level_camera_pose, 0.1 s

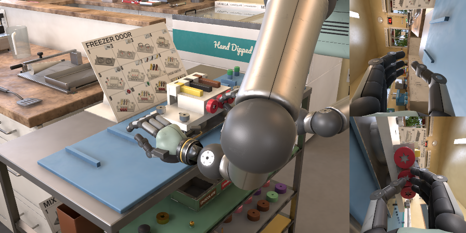R 149 467 1115, -76 0 65, 1 -100 0, 8, tips 0 -13 143, 23 15 146, 0 13 146, -23 15 147. L -106 432 860, -76 0 65, 0 100 0, 14, tips 0 17 145, 23 -15 147, 0 -15 147, -23 -15 147. Base. Camera 566, -2 42 91, 100 4 0
R537617529424500565501400500008t500500500i500500500m500500500r500500500 L473608465424500565500600500014t500500500i500500500m500500500r500500500 B500500500

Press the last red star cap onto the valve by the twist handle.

R540617527424500565501400500024t500489504m500505503
